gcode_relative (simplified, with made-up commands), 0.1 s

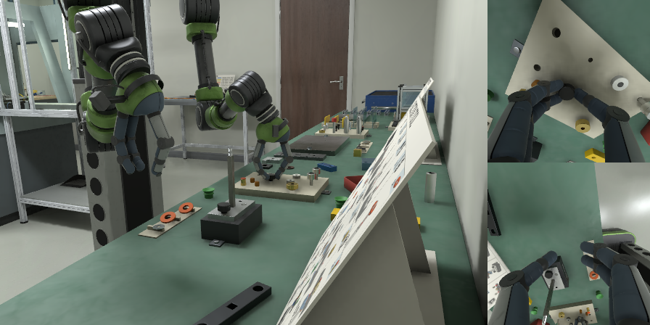R 504 -452 162, 0 0 -100, -100 -1 0, 35, tips 0 -26 145, 12 26 147, -12 26 147. L 492 -4 39, 3 -11 -99, 76 65 -5, 14, tips 0 15 145, 12 -16 146, -12 -16 146. Base. Camera 1011 -900 313, -55 81 -23, 83 56 -3

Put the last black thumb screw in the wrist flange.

T1 G91 G1 X0.0 Y0.0 Z0.0 A0.0 B0.0 C0.0 S35.1
T2 G91 G1 X-0.1 Y0.0 Z3.8 A0.0 B0.0 C0.0 S0.1
